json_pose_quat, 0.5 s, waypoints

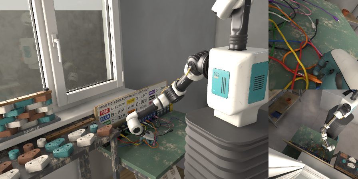R 140 -521 -1, -1 -27 -96, -100 3 0, 6, tips 17 32 107, 18 63 108, 7 43 74, -10 40 66, -21 39 59. Base. Camera 732 609 783, -40 -87 -30, -90 43 -4
{"arm": {"position": [0.140, -0.521, -0.001], "rotation": [0.100, 0.691, -0.710, 0.096], "gripper": 0.006, "thumb": [0.017, 0.032, 0.107], "index": [0.018, 0.063, 0.108], "middle": [0.007, 0.043, 0.074], "ring": [-0.010, 0.040, 0.066], "little": [-0.021, 0.039, 0.059]}, "base": [0.000, 0.000, 0.000]}

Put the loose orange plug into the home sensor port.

{"arm": {"position": [0.141, -0.520, -0.004], "rotation": [0.098, 0.691, -0.710, 0.096], "gripper": 0.001, "thumb": [0.018, 0.036, 0.107], "index": [0.018, 0.058, 0.108], "middle": [0.007, 0.043, 0.075], "ring": [-0.010, 0.040, 0.067], "little": [-0.021, 0.039, 0.060]}, "base": [0.000, 0.000, 0.001]}
